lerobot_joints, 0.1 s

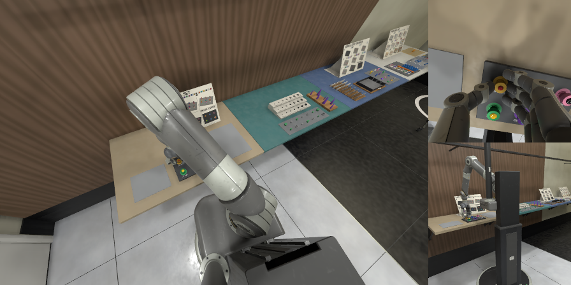R joints -42 44 -15 112 15 32 71, 496 240 44, 0 0 -100, 35 -94 0, 22, tips 0 -22 176, 30 15 177, 0 24 178, -30 17 177. Torso joints 862. Base. Camera 10 137 871, 55 -16 -82, -28 -96 0
{"j1.pos": -41.6, "j2.pos": 43.5, "j3.pos": -15.2, "j4.pos": 111.8, "j5.pos": 14.9, "j6.pos": 32.0, "j7.pos": 71.0, "grip.pos": 14, "thumb_x.pos": 0.0, "thumb_y.pos": -21.6, "thumb_z.pos": 175.7, "index_x.pos": 30.3, "index_y.pos": 14.9, "index_z.pos": 177.1, "middle_x.pos": 0.0, "middle_y.pos": 23.6, "middle_z.pos": 178.5, "ring_x.pos": -30.3, "ring_y.pos": 16.5, "ring_z.pos": 177.0, "t1.pos": 862.3, "forward.pos": 0.0, "left.pos": 0.0, "turn_left.pos": 0.0}

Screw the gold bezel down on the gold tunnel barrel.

{"j1.pos": -47.6, "j2.pos": 45.0, "j3.pos": -22.4, "j4.pos": 111.7, "j5.pos": 24.2, "j6.pos": 34.4, "j7.pos": 91.0, "grip.pos": 4, "thumb_x.pos": 0.0, "thumb_y.pos": -18.2, "thumb_z.pos": 174.4, "index_x.pos": 30.3, "index_y.pos": 15.7, "index_z.pos": 176.9, "middle_x.pos": 0.0, "middle_y.pos": 17.7, "middle_z.pos": 176.3, "ring_x.pos": -30.3, "ring_y.pos": 17.1, "ring_z.pos": 177.8, "t1.pos": 862.2, "forward.pos": 0.0, "left.pos": 0.0, "turn_left.pos": 0.0}
